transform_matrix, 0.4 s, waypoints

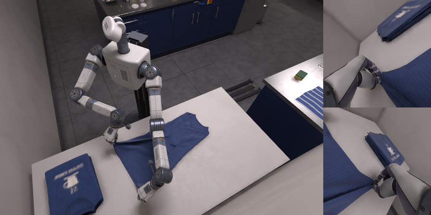R 494 147 83, 1 0 -100, 99 -12 1, 0, tips 16 39 123, 17 54 124, 6 45 63, -10 43 56, -22 42 51. L 675 491 79, 9 -5 -99, -86 49 -10, 0, tips 16 -43 122, 21 -56 125, 5 -55 124, -13 -52 122, -28 -53 109. Base. Camera 790 669 1183, -52 -27 -81, -47 88 0
right matrix: 0.122 0.992 0.013 0.494 0.992 -0.122 -0.002 0.147 -0.001 0.014 -1.000 0.083; gripper: 0.000; thumb: 0.016 0.039 0.123; index: 0.017 0.054 0.124; middle: 0.006 0.045 0.063; ring: -0.010 0.043 0.056; little: -0.022 0.042 0.051
left matrix: -0.496 -0.864 0.089 0.675 -0.868 0.493 -0.052 0.491 0.001 -0.103 -0.995 0.079; gripper: 0.000; thumb: 0.016 -0.043 0.122; index: 0.021 -0.056 0.125; middle: 0.005 -0.055 0.124; ring: -0.013 -0.052 0.122; little: -0.028 -0.053 0.109
base: 0.000 0.000 0.000

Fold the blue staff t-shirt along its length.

right matrix: 0.123 0.992 0.006 0.502 0.992 -0.123 0.000 0.154 0.001 0.006 -1.000 0.093; thumb: 0.016 0.048 0.120; index: 0.019 0.045 0.121
left matrix: -0.497 -0.865 0.075 0.673 -0.868 0.494 -0.048 0.481 0.004 -0.089 -0.996 0.087; thumb: 0.016 -0.051 0.119; index: 0.020 -0.050 0.123; middle: 0.004 -0.053 0.124; little: -0.027 -0.054 0.109
